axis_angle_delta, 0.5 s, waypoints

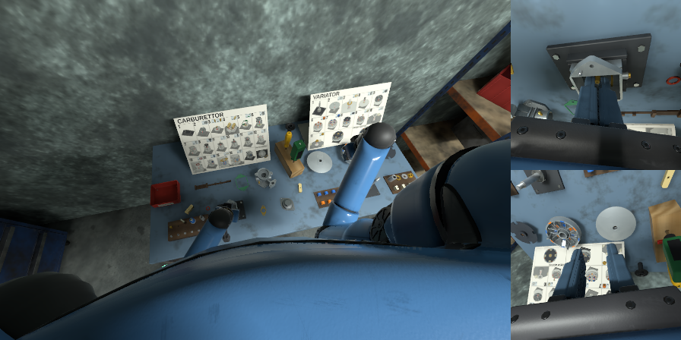R 406 -448 288, 27 -20 -94, 2 98 -20, 30. L 356 46 48, 38 -13 -91, 33 94 0, 6. Base. Camera 92 -12 930, 45 -9 -89, -20 -98 0

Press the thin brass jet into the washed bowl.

right position: 0.0 0.0 0.0
left position: -0.1 0.0 -0.2; rotation: -0.97 0.11 -0.21 0.2; gripper: 2.1
base: 0.0 0.0 0.0
